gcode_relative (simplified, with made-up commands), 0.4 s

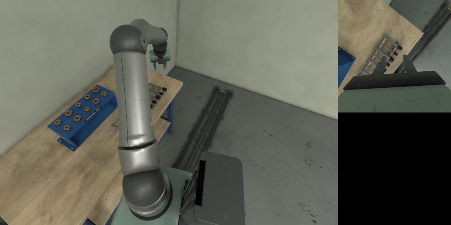R 190 -672 245, 12 -23 -97, -91 -42 -1, 48. Base. Camera -51 78 827, 14 -58 -80, -97 -24 0

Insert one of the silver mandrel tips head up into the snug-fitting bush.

G91 G1 X-1.4 Y0.9 Z-0.8 A-2.9 B2.8 C4.6 S47.5
